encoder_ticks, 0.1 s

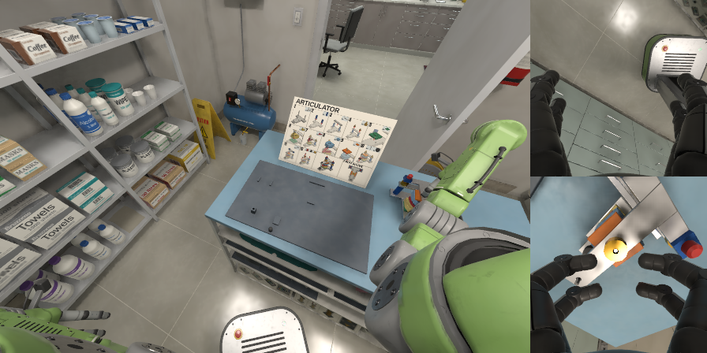R joints 56 39 27 51 101 164 121, 378 -672 133, -7 -2 -100, 29 -96 0, 40, tips 19 -29 131, 18 27 130, -18 27 131, -18 -27 131. L joints 65 -50 89 79 107 162 132, 202 461 87, 0 0 -100, 0 -100 0, 126, tips 18 74 147, 18 -74 147, -18 -74 147, -18 74 147. Torso joints 758. Base. Head -10 50. Camera 108 -15 700, 63 -11 -77, -17 -98 0
2687,2497,2351,2626,3202,3913,3419,40,19,-29,131,18,27,130,-18,27,131,-18,-27,131,2792,1477,3059,2946,3266,3897,3546,126,18,74,147,18,-74,147,-18,-74,147,-18,74,147,758,0,0,2048,1935,2620

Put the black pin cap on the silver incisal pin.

2688,2490,2397,2588,3190,3926,3406,39,19,-28,131,18,28,130,-18,27,131,-18,-27,131,2792,1477,3060,2946,3266,3897,3546,126,18,74,147,18,-74,147,-18,-74,147,-18,74,147,758,0,0,2048,1935,2620
